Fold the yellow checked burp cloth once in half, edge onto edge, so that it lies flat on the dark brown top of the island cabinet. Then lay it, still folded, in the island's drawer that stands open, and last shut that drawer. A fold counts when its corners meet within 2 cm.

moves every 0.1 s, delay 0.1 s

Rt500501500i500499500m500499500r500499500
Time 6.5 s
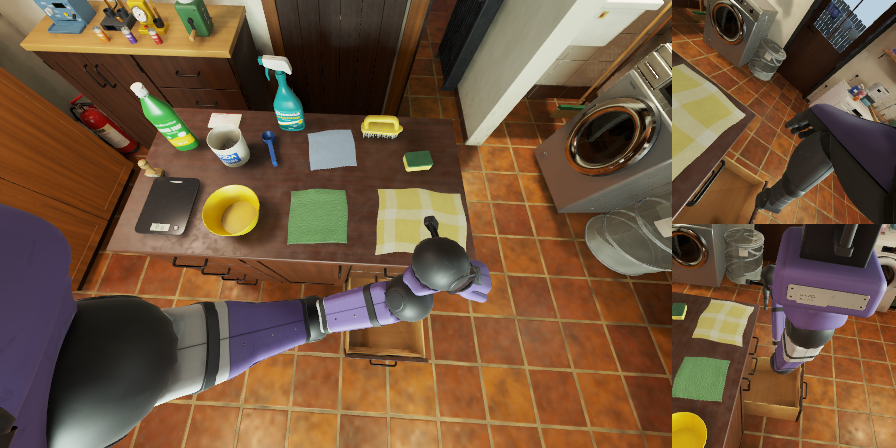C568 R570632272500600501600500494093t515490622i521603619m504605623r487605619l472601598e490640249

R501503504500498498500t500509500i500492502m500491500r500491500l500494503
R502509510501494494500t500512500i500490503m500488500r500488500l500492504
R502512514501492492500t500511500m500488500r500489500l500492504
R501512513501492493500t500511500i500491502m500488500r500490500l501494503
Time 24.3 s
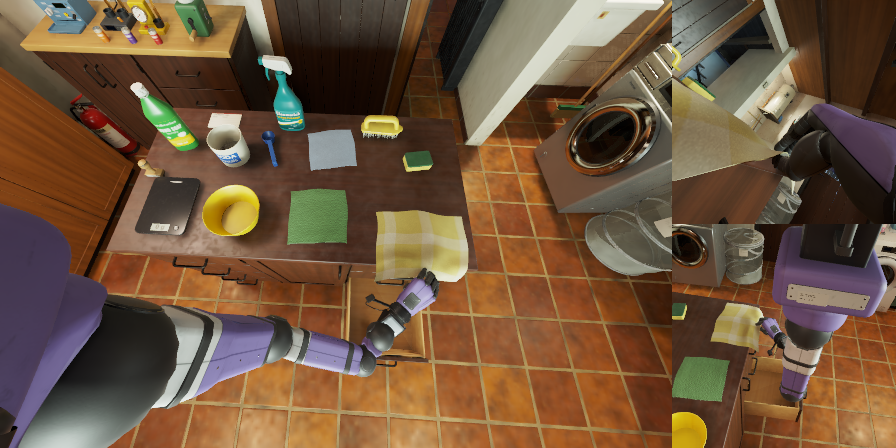C568 R573678281560553560538415538000t515539623i521554621m504554624r487554620l472557608e466647238

Ri500495499m500493499r500495500
Rt500509497i499497499m500496498l500495499
Rt501518492i499492497m501493496
Rt503526487i498488495m501491495
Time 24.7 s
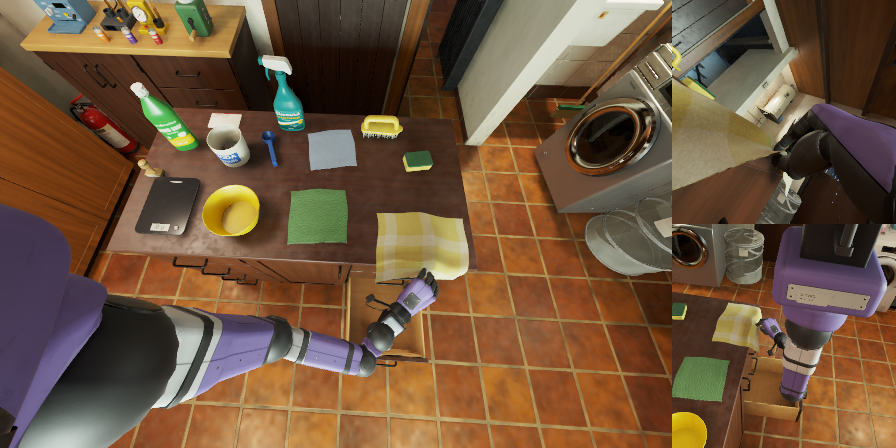C568 R573678281560553560538415538000t515539623i521553620m503552624r487548620l472551606e466647238

Rt503527487i499487495
hold
hold
hold
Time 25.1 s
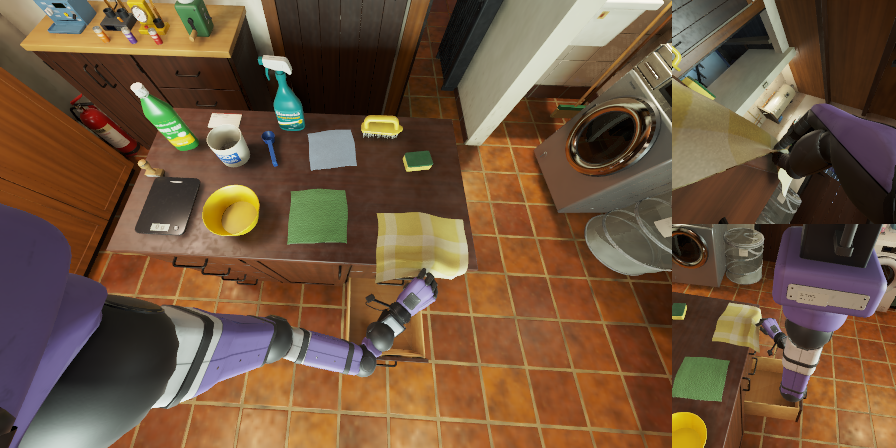C568 R573678281560553560538415538000t517542623i522552620m503549623r487548620l472549606e466647238

Ri497487495m501493497
hold
hold
Rm502494497
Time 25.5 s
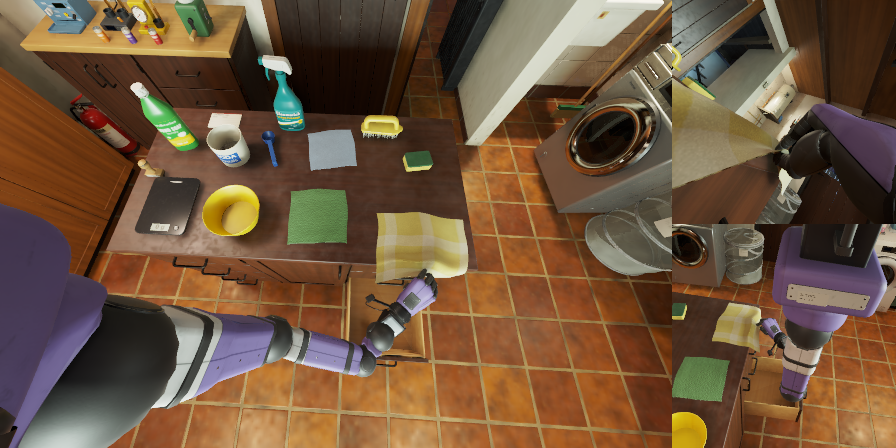C568 R573678281560553560538415538000t515542622i519552620m503548623r487548620l472549606e466647238

hold
hold
hold
hold
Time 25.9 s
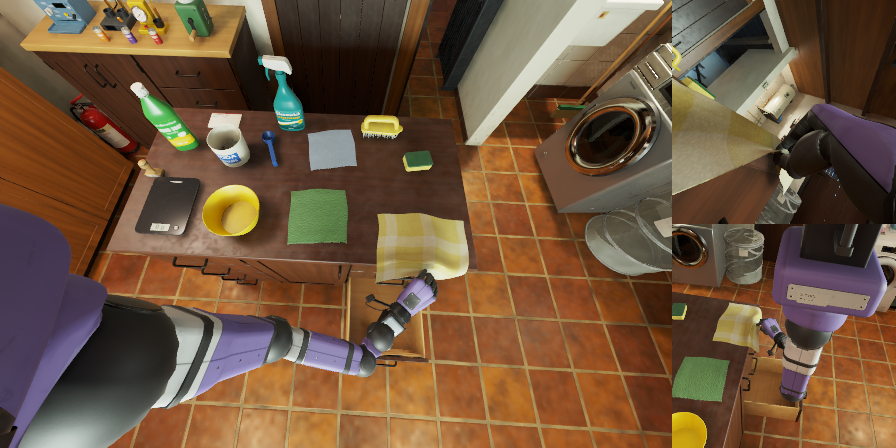C568 R573678281560553560538415537000t515542623i518552620m504548623r487548620l472549606e466647239

hold
hold
hold
hold
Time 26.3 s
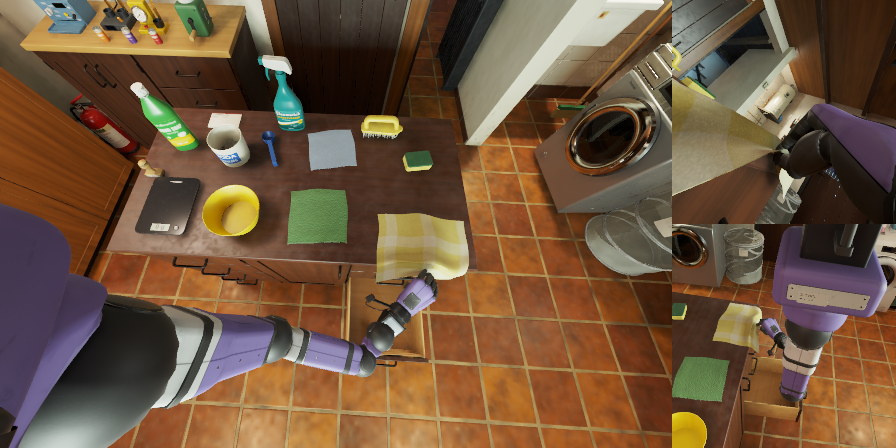C568 R573678281560553560538415537000t515542623i518552620m504548623r487548620l472549606e466647239

hold
hold
hold
hold
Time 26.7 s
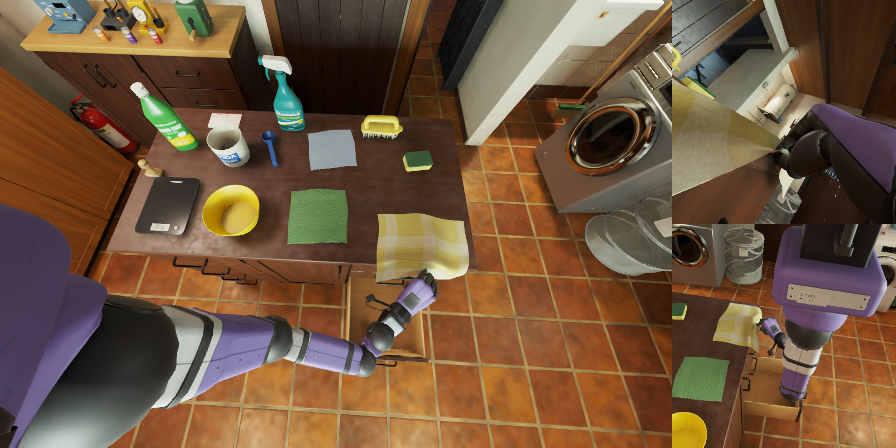C568 R573678281560553560538415537000t515542623i518552620m504548623r487548620l472549606e466647239

R500495502495500500500
R501489504489500500500
R501483507483500501500
R502478508478500501500
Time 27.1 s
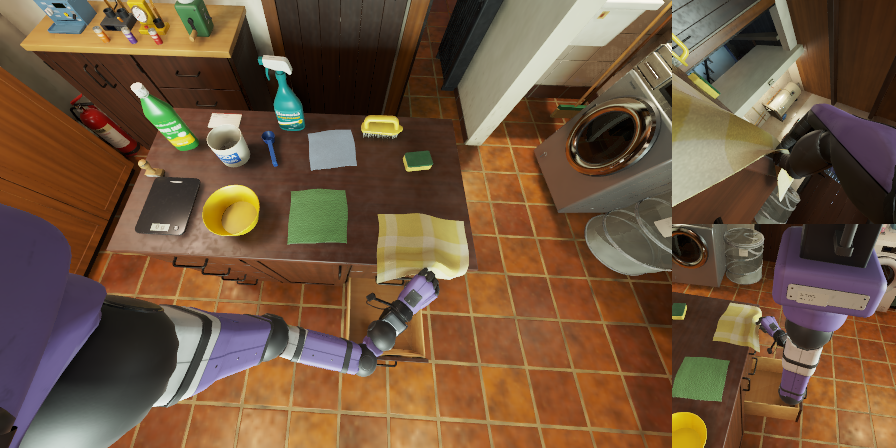C568 R574674282560561552538422549000t515542623i518552620m504548623r487548620l472549606e462648240

R501476513475500501500
R502477517474500501500
R502479520474500502500
R502481522474500501500
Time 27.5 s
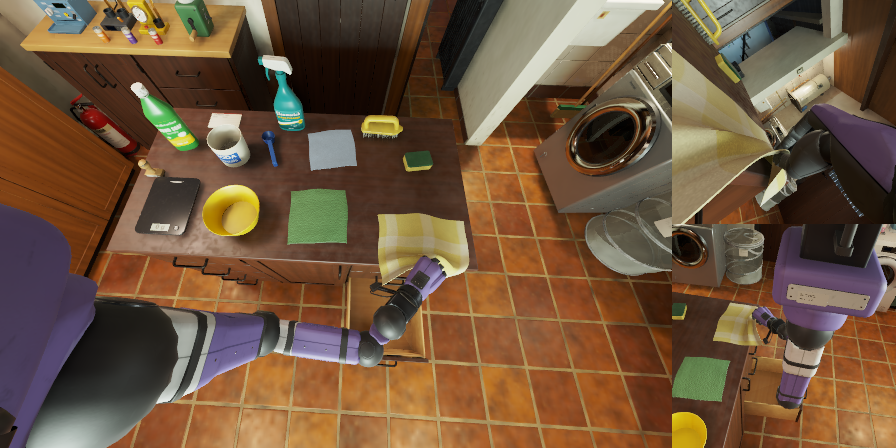C568 R574666288558577526539445574000t515542623i518552620m504548623r487548620l472549606e460648242

R502485524474500501500
R502489526474500501500
R503493525476500501500
R502497525478500501500
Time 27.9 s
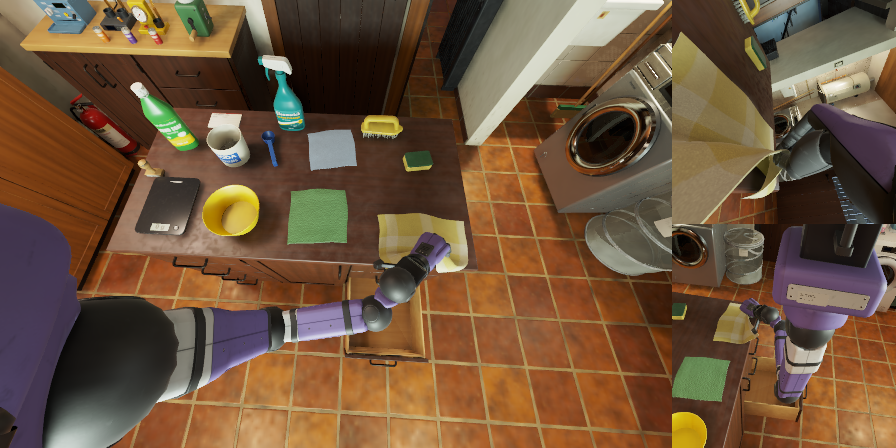C568 R575661296557582500540472587000t515542623i518552620m504549623r487548620l472549606e464647243

R501499522481500501500
R501500519484500501500
R501501516486500501500
R502501515487500500500
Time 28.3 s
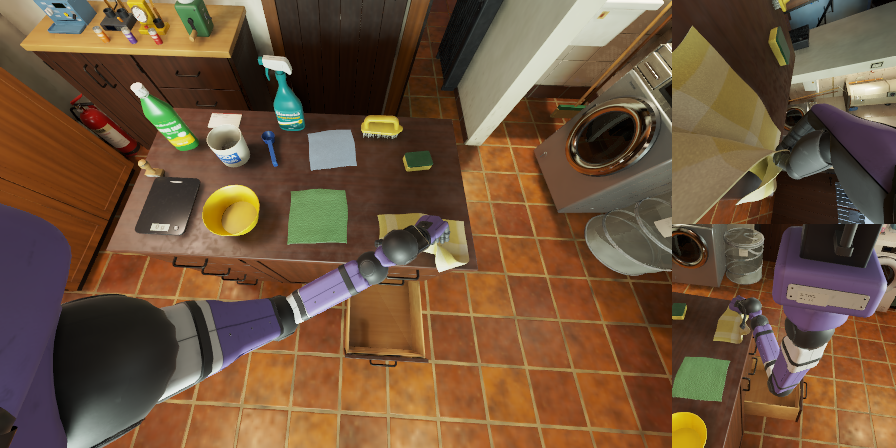C568 R576661304556580479540496592000t515542623i518552620m504549623r487548620l472549606e470646250

R502502516487500500500
R502505516486501501500
R502506518485501501500
R502507519485501501500
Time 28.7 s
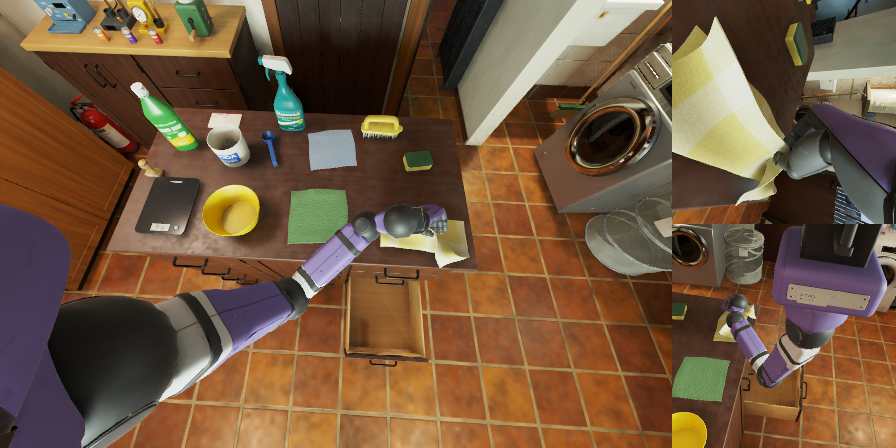C568 R576662311555576464540514591000t515542623i518552620m504549623r487548620l472549606e476643261

R503512523482501501500
R504516529478500501500
R503518529478500501500
R502518524481501501500
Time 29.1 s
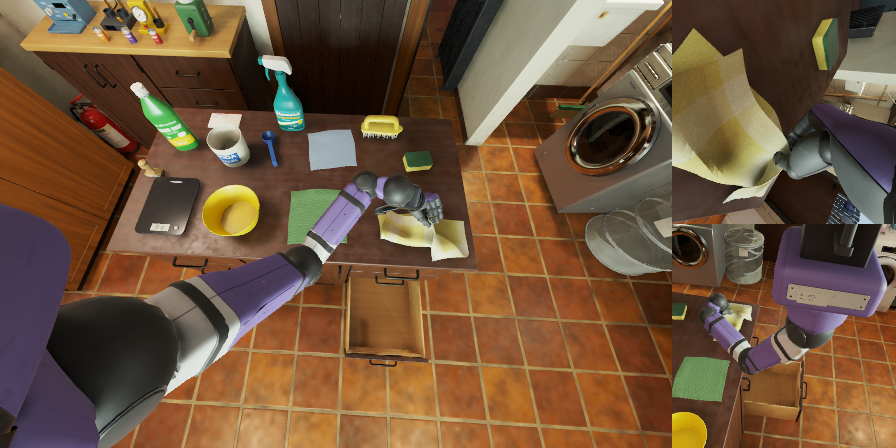C568 R577667321554564445539538584000t515542623i518553620m504549623r487548620l472549606e483635278

R502517517486500500500
R502514513491500500500
R500511506495500500500
hold
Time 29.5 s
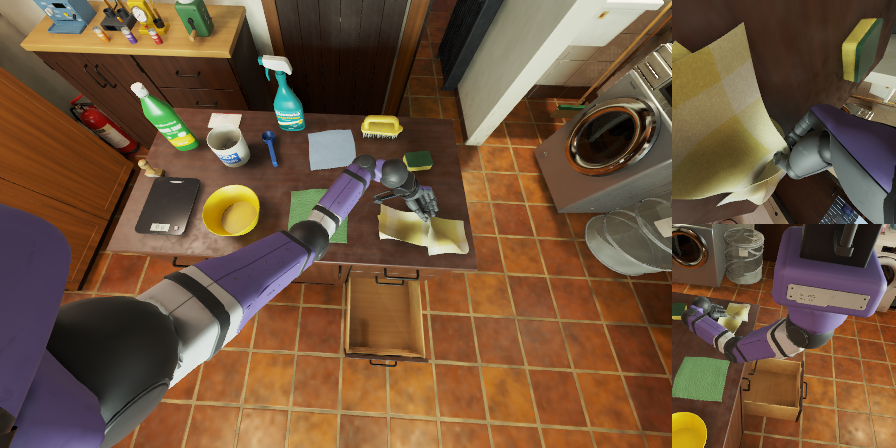C568 R577673327553552434540554574000t515542623i518553620m504549623r487548620l472549606e488626292

hold
hold
hold
R500495498501497501500
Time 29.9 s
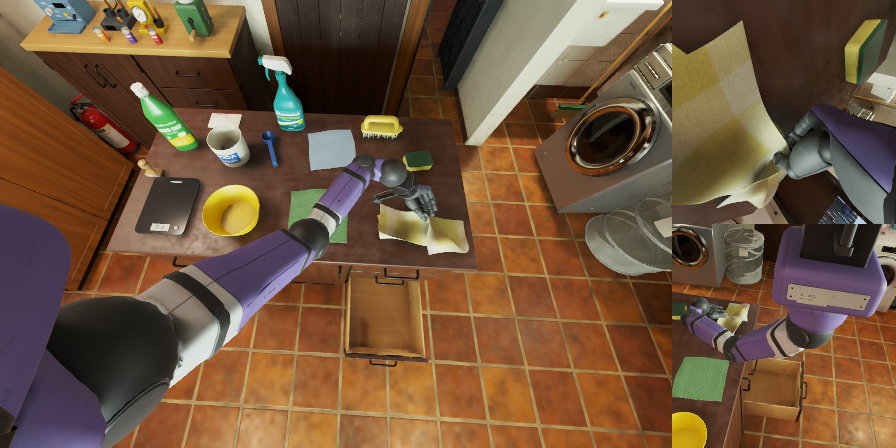C568 R577674327554552434540554575000t515542623i518553620m504549623r487548620l472549606e488626292

R499490495503493501500
R498490490503490500500
R496493486502487500500
R497498486501486500500
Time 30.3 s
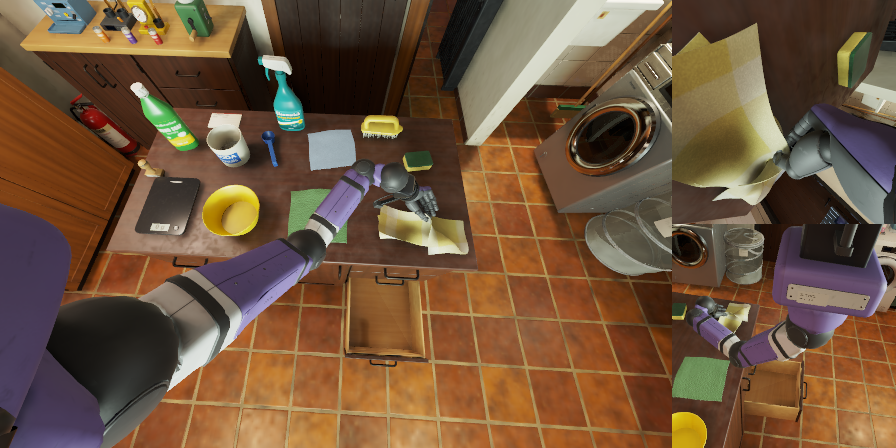C568 R577670325560555442531551580000t515542623i518552620m504549623r487548620l472549606e486630287

R497504487500487500500
R498509492498491499500
R499510497496495499500
R500507500
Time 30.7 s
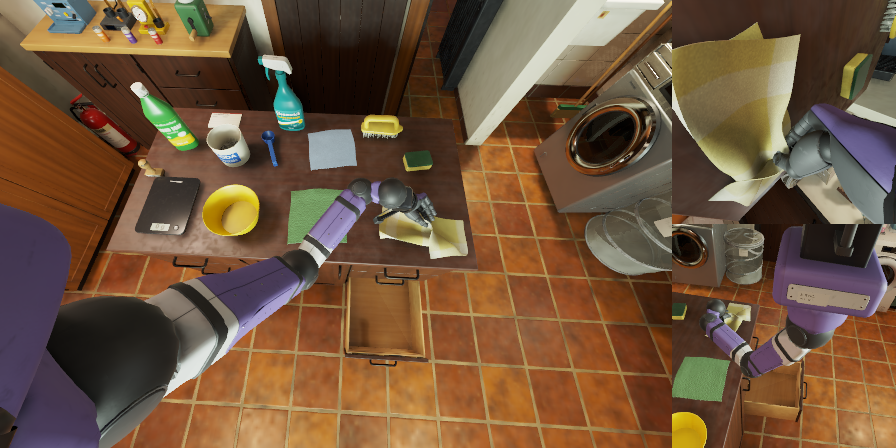C568 R576672321569554451518552583000t515542623i518552620m504549623r487548620l472549606e481637276

hold
hold
hold
hold
R500496499503501500500
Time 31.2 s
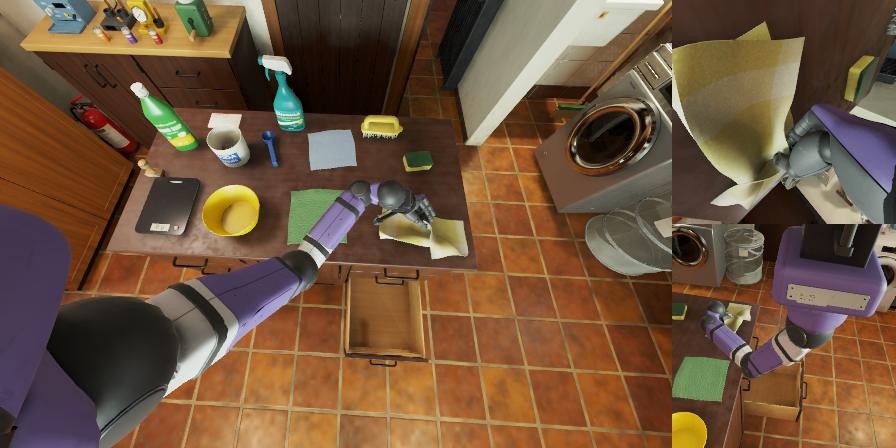C568 R576673321569553451517554583000t515542623i518552620m504549623r487548620l472549606e481637276

R500492497506504501500
R501487494511506502500
R501483493515508502500
R501481487517509502500
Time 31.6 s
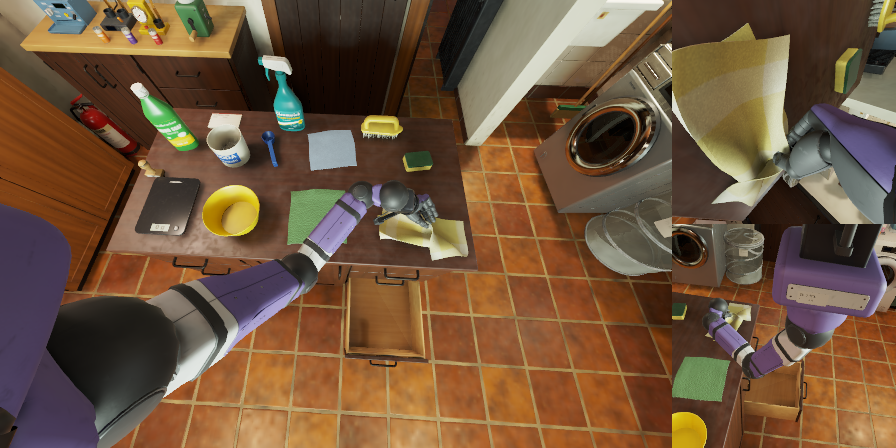C568 R576670320565560454522544587000t515542623i518552620m504549623r487548620l472549606e481638274

R501481484518509502500
R501484479519507501500
R500486476518505501500
R499489476516504501500
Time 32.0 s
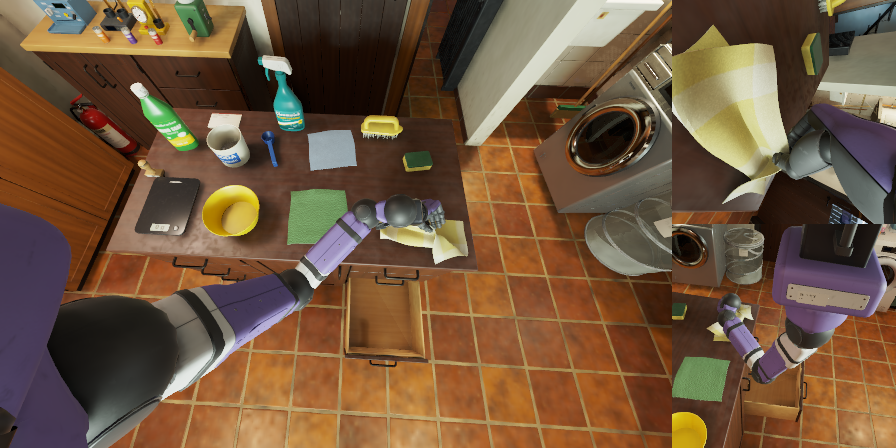C568 R576662311558574466532518593000t516541623i518552620m504548623r487548620l472549606e477643262

R499491480515504500500
R498494481515503500500
R498496480515503500500
R499499479516502500500
